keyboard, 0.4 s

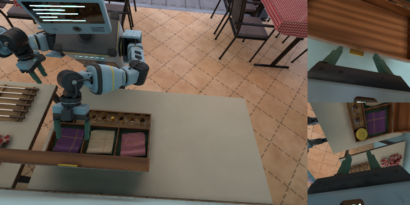R -528 679 519, 6 98 -18, -5 -17 -98, 46. L -268 608 198, -4 71 -70, 100 3 -2, 93. Base. Camera 1022, 5 86 50, 100 -6 0

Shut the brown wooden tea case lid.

L> a1 r5 s49 k2 e1 l1 z3
